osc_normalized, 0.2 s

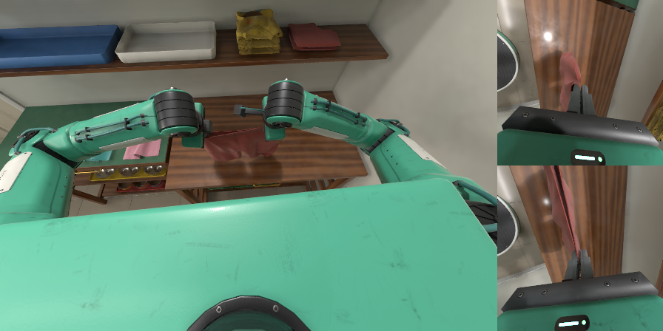R 469 -105 1095, 46 1 -89, 89 1 46, 4. L 468 104 1096, 47 -1 -88, 88 -13 47, 2. Base. Camera 124 -7 1526, 44 -5 -90, -11 -99 0

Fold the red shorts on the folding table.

[-0.013, 0.000, 0.006, 0.000, 0.000, 0.000, 0.89, -0.014, 0.000, 0.006, 0.000, -0.005, 0.003, 1.00, -0.315, 0.000, 0.002]
